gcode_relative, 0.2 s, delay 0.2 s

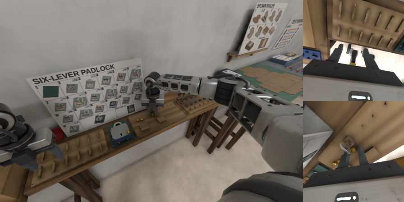R 519 -229 27, 0 0 -100, -45 -89 0, 25. L 412 207 92, 0 0 -100, 6 -100 0, 61. Base. Camera 117 -36 488, 70 -32 -64, -42 -91 0

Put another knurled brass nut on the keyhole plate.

T1 G91 G1 X0.0 Y0.0 Z0.0 A0.0 B0.0 C0.0 S0.4
